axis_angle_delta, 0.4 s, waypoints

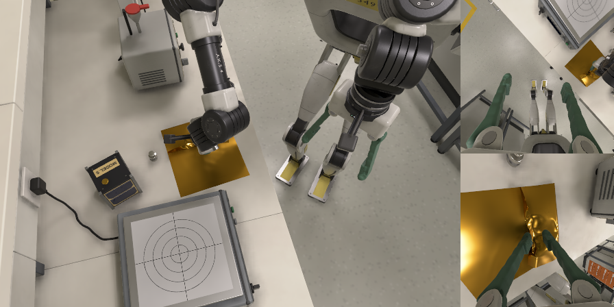R 532 -296 41, -32 -40 -86, -54 -66 51, 24. L 571 94 357, 6 -4 -100, -14 -99 3, 113. Camera 961 99 951, -41 -27 -87, -52 85 -2

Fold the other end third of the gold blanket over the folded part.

right position: 0.7 0.8 4.5; rotation: 0.78 -0.63 0.02 12.0
left position: -2.4 -6.0 -6.2; rotation: -0.29 -0.44 -0.85 22.7; gripper: 9.9
